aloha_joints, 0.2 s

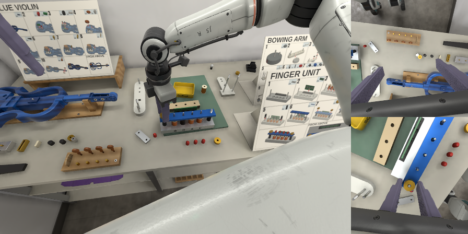R joints 110 25 -117 100 -75 69 153, 451 -103 104, 0 0 -100, -100 -7 0, 36. L joints 112 37 -81 81 -75 115 -131, 483 219 346, 0 0 -100, 0 100 0, 128. Torso joints 400. Base. Head -22 53. Camera 139 -28 510, 56 -22 -80, -37 -93 0
[1.955, 0.639, -1.407, 1.409, -1.307, 2.000, -2.287, 1.00, 1.915, 0.442, -2.048, 1.744, -1.304, 1.208, 2.677, 0.28, 0.400, 0.000, 0.000, 0.000, -0.382, 0.925]

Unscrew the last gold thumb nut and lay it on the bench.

[1.956, 0.639, -1.406, 1.409, -1.306, 2.000, -2.287, 1.00, 1.914, 0.443, -2.047, 1.744, -1.305, 1.208, 2.672, 0.19, 0.400, 0.000, 0.000, 0.000, -0.382, 0.925]
